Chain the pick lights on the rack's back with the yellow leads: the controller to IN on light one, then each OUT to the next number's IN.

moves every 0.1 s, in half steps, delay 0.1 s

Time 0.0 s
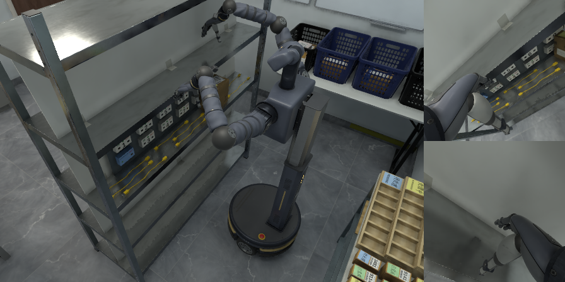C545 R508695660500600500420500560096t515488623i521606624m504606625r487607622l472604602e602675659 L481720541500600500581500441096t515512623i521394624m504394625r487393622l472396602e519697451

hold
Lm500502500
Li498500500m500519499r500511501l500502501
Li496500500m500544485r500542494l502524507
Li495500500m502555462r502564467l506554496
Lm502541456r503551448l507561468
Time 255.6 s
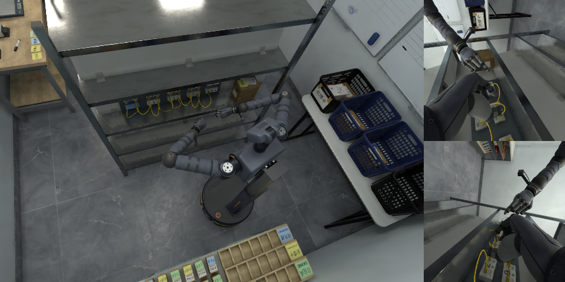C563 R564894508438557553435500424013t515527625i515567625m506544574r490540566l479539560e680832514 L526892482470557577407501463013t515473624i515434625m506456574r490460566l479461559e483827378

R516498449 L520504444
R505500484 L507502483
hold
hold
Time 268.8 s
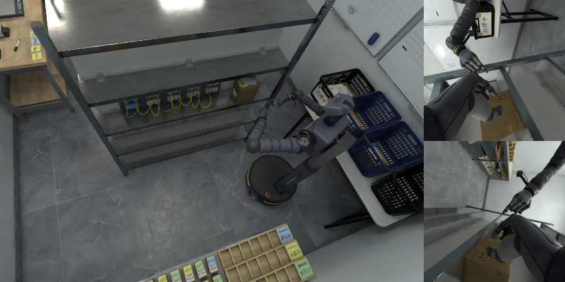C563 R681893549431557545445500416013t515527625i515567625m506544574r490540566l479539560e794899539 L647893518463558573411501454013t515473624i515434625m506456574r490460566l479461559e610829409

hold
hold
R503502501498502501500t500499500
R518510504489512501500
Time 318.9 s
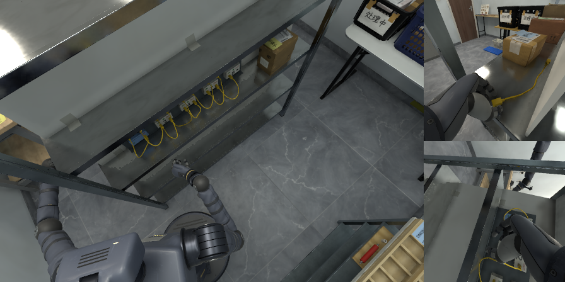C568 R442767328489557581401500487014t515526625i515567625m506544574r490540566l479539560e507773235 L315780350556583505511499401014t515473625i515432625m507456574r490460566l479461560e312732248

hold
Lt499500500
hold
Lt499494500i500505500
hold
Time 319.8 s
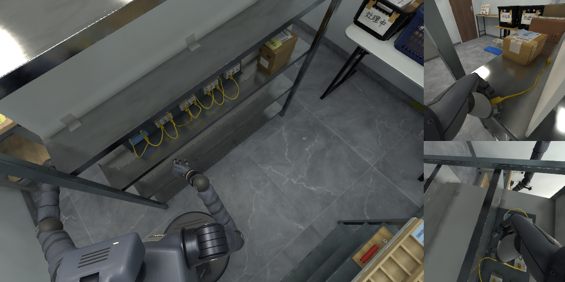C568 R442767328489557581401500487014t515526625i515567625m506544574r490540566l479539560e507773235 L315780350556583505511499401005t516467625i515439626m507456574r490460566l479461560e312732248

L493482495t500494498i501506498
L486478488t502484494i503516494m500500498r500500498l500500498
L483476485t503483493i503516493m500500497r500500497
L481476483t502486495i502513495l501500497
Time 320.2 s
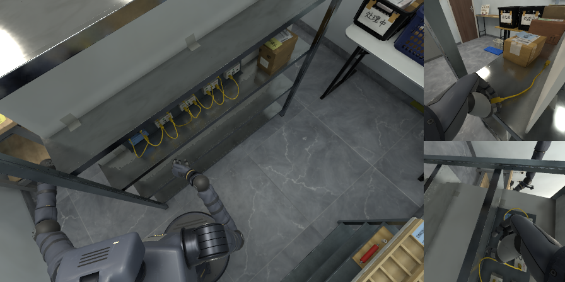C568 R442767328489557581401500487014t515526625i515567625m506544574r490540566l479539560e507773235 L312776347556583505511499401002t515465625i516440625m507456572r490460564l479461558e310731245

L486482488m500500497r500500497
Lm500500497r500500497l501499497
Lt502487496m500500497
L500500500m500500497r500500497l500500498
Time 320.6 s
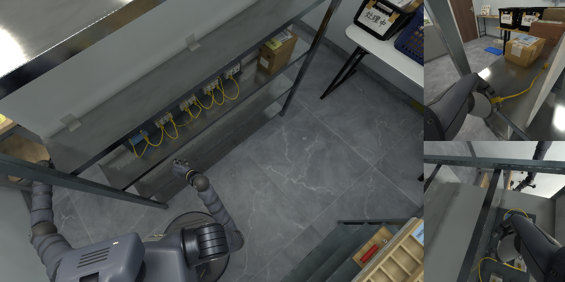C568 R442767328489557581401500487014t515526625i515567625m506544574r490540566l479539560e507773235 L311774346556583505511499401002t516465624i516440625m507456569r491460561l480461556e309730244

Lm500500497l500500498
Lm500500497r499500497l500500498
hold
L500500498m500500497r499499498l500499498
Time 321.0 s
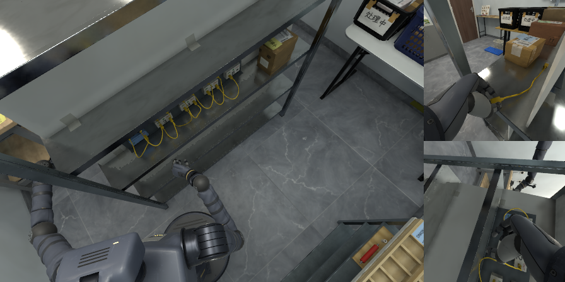C568 R442767328489557581401500487014t515526625i515567625m506544574r490540566l479539560e507773235 L310774346556583505511499401002t516465624i516440625m507456566r490460558l479460553e309730244

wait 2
Lm500499499r500498499l500499499
hold
L498498498
L488486490500494502500
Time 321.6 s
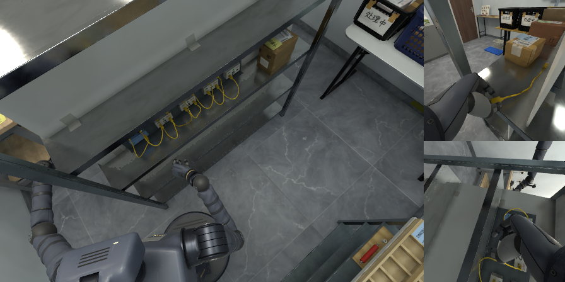C568 R442767328489557581401500487014t515526625i515567625m506544574r490540566l479539560e507773235 L310774346556583505511499401002t516465624i516440625m507455563r490458556l478459551e309730244

L474476480498488502500
L469472473498488502500
L469468473500488502500e475474462
L470452477501484504500
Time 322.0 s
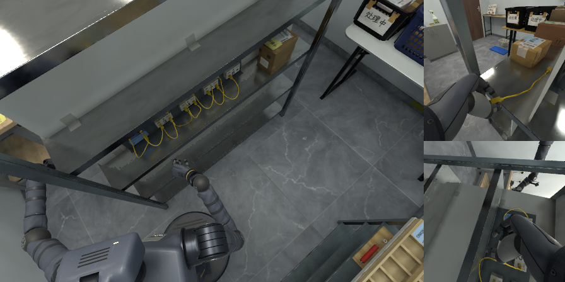C568 R442767328489557581401500487014t515526625i515567625m506544574r490540566l479539560e507773235 L305769341554584509518499402002t516465624i516440625m507455563r490458556l478459551e305727238

L472436477499482504500
L473430472499482504500
L472428468498482502500t502485495i502514495
L471428471498482502500t503483494i503517494
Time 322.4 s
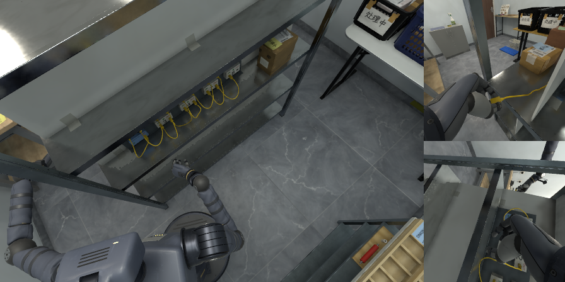C568 R442768328489557581401500487014t515526625i515567625m506544574r490540566l479539560e507773235 L298755336549586516532499405002t516465624i516440625m507455563r490458556l478459551e300719228

L472428477499482504500t503480493i503519493
L479430483498484502500t503477491i504522491
L486432488498488502500t502480493i503519493r500499499
L490434490498490502500t501488496i502512496l500499500
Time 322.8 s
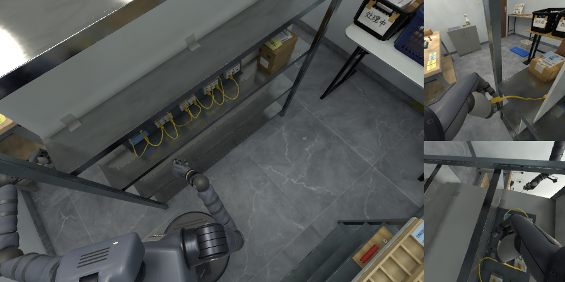C568 R442767328489557581401500487014t515526625i515567625m506544574r490540566l479539560e507773235 L292738331545587521545499410002t517465624i516440625m507455563r490457556l478459551e296710221

L492434489498488502500
L492434491498488502500
L492432491498490502500
L492432491500490502500
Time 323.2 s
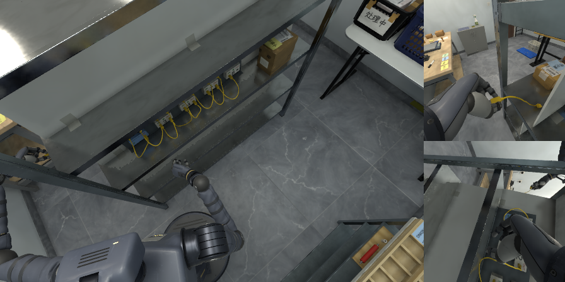C568 R442767328489557581401500487014t515526625i515567625m506544574r490540566l479539560e507773235 L290723329541588524552499415002t517465624i516440625m507455563r490457556l478458551e295705220

L493436493500490502500
L495460497
hold
L500500500
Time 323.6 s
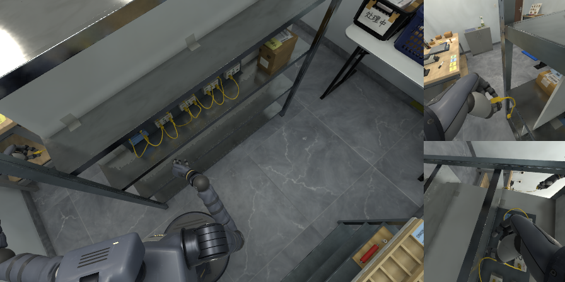C568 R442767328489557581401500487014t515526625i515567625m506544574r490540566l479539560e507773235 L289714328539588526556500417002t517465624i516440625m507455563r490457556l478458551e295703221

hold
hold
hold
hold
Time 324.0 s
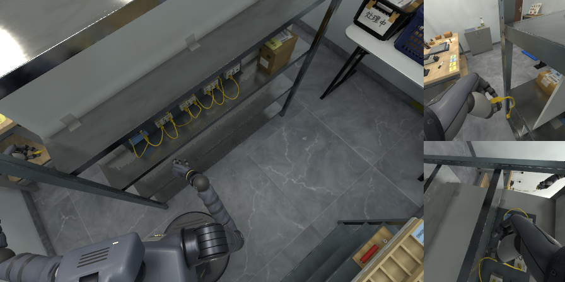C568 R442767328489557581401500487014t515526625i515567625m506544574r490540566l479539560e507773235 L289714328539588526556500417002t517465624i516440625m507455563r490457556l478458551e295703221

hold
hold
L500500500500498500500
B499500500
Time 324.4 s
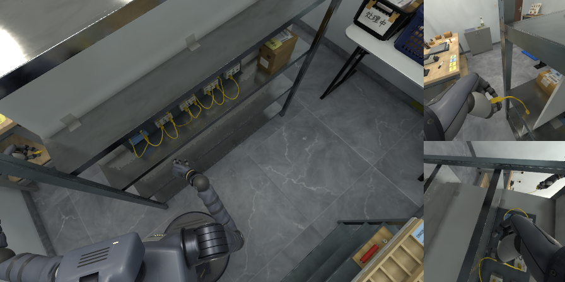C568 R442767328489557581401500487014t515526625i515567625m506544574r490540566l479539560e507773235 L289714328539588526556500417002t517465624i516440625m507455563r490457556l478458551e295703221

B491500500
B477500500
B463500500
B452500500
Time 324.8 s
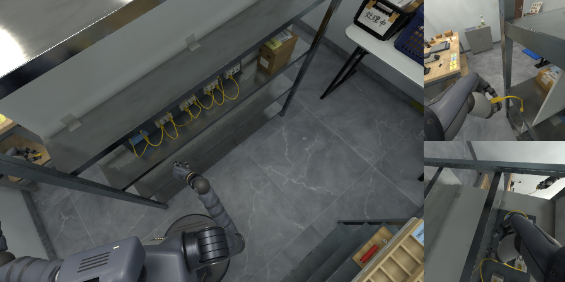C568 R443768323489558581401500487014t515526625i515567625m506544574r490540566l479539560e508773231 L290715323539588526557499418002t517465624i516440625m507455563r490457556l478458551e296703217

B447500500
B448500499
B455500499
B467500500
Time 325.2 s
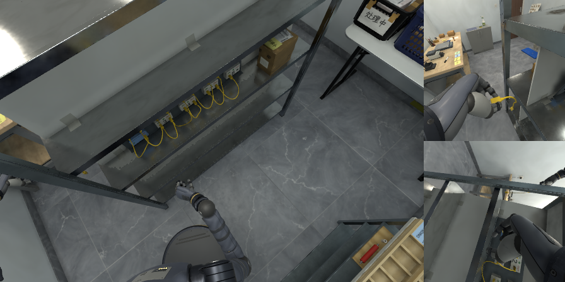C568 R449767297489557581401500487014t515526625i515567625m506544574r490540566l479539560e514773205 L297714297539588527557500417002t517465624i516440625m507455563r490457556l478458551e302703191

B483500500
hold
hold
hold
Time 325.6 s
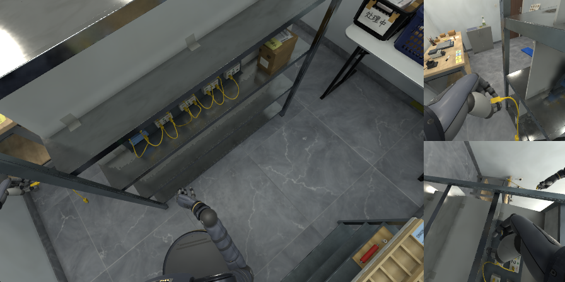C568 R450767293489557581401500487014t515526625i515567625m506544574r490540566l479539560e515773200 L297714293539588527557500418002t517465624i516440625m507455563r490457556l478458551e303703186

hold
hold
hold
hold
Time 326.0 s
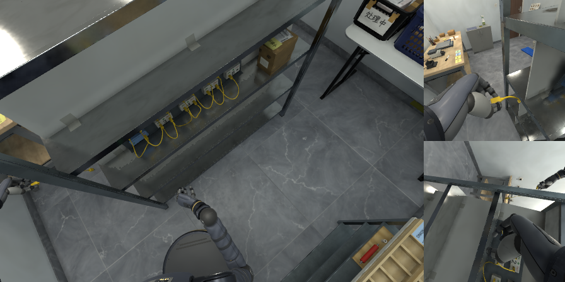C568 R450767293489557581401500487014t515526625i515567625m506544574r490540566l479539560e515773200 L297714293539588526556500417002t517465624i516440625m507455563r490457556l478458551e303703187

hold
hold
hold
hold
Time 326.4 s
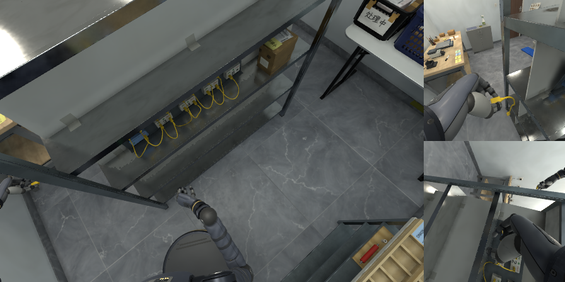C568 R450768294489557581401500487014t515526625i515567625m506544574r490540566l479539560e515773200 L297714294539588526556500417002t517465624i516440625m507455563r490457556l478458551e303703187

hold
hold
hold
hold
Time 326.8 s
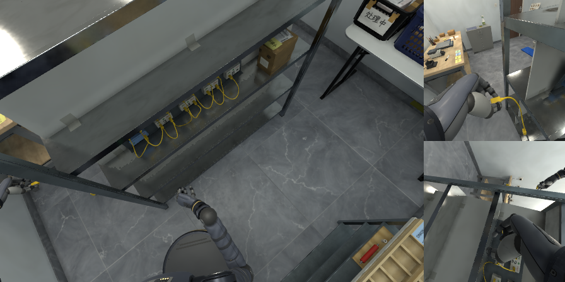C568 R450768294489557581401500487014t515526625i515567625m506544574r490540566l479539560e515773200 L297714294539588526556500417002t517465624i516440625m507455563r490457556l478458551e303703187

hold
hold
Li502514495
hold
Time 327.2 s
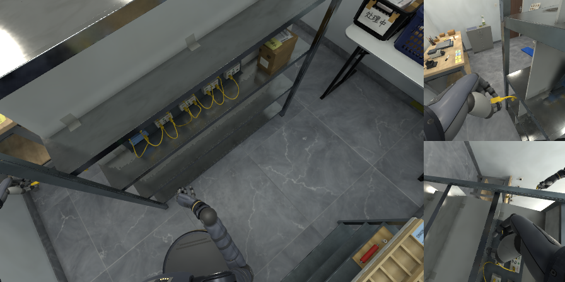C568 R450767293489557581401500487014t515526625i515567625m506544574r490540566l479539560e515773200 L297714294539588526556500417002t517465624i516440625m507455563r490457556l478458551e303703187

hold
hold
hold
hold
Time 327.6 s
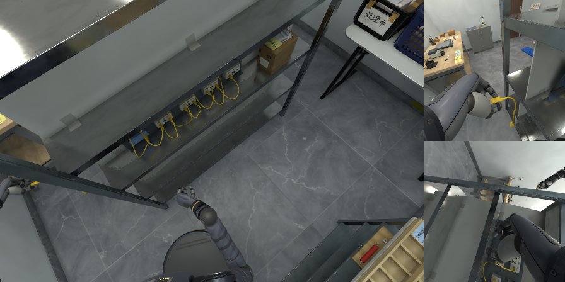C568 R450767293489557581401500487014t515526625i515567625m506544574r490540566l479539560e515773200 L297714294539588526556500417002t517465624i516440625m507455563r490457556l478458551e303703187

hold
hold
hold
hold
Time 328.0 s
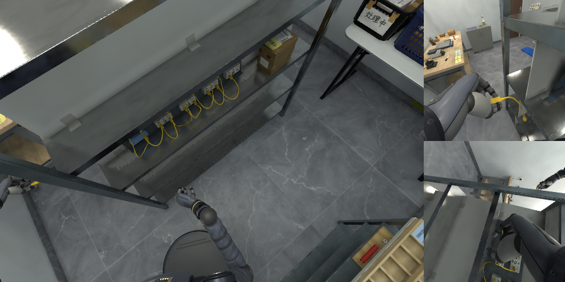C568 R450767293489557581401500487014t515526625i515567625m506544574r490540566l479539560e515773200 L297714294539588526556500417002t517465624i516440625m507455563r490457556l478458551e303703187

hold
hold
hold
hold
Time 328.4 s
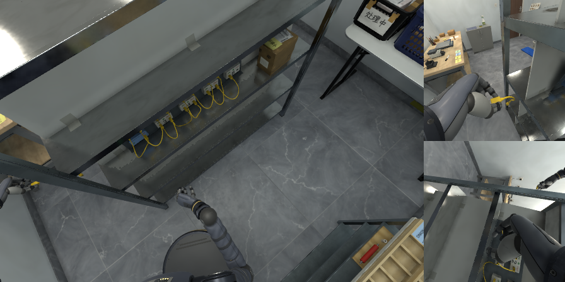C568 R450767294489557581401500487014t515526625i515567625m506544574r490540566l479539560e515773200 L297714294539588526556500417002t517465624i516440625m507455563r490457556l478458551e303703187

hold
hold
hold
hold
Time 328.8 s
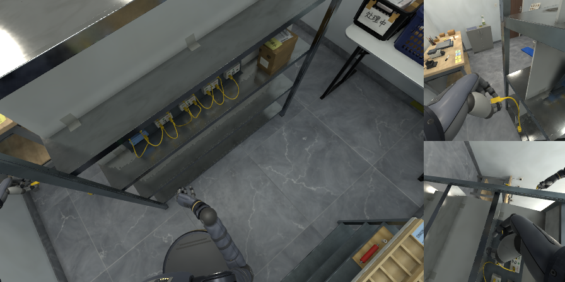C568 R450767293489557581401500487014t515526625i515567625m506544574r490540566l479539560e515773200 L297714294539588526556500417002t517465624i516440625m507455563r490457556l478458551e303703187

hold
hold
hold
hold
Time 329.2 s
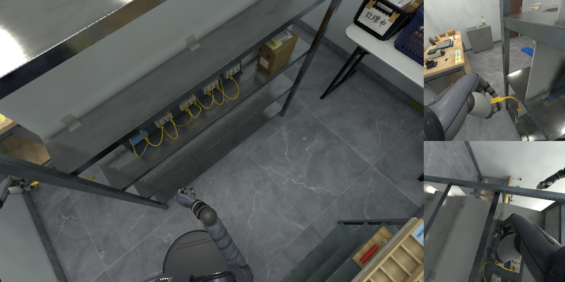C568 R450767293489557581401500487014t515526625i515567625m506544574r490540566l479539560e515773200 L297714294539588526556500417002t517465624i516440625m507455563r490457556l478458551e303703187

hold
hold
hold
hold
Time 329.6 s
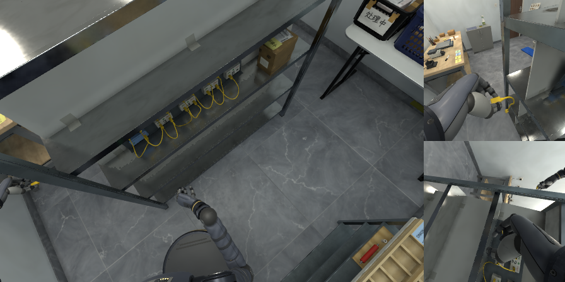C568 R450767293489557581401500487014t515526625i515567625m506544574r490540566l479539560e515773200 L297714294539588526556500417002t517465624i516440625m507455563r490457556l478458551e303703187

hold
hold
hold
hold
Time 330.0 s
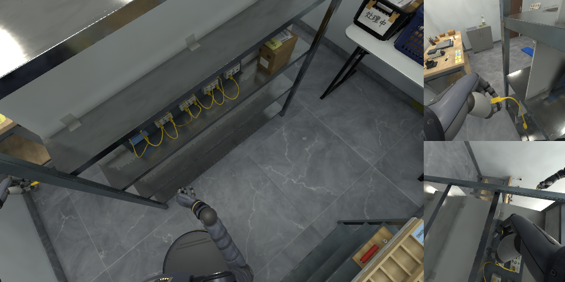C568 R450767293489557581401500487014t515526625i515567625m506544574r490540566l479539560e515773200 L297714294539588526556500417002t517465624i516440625m507455563r490457556l478458551e303703187

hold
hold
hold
R502504500491508508500 L507504495
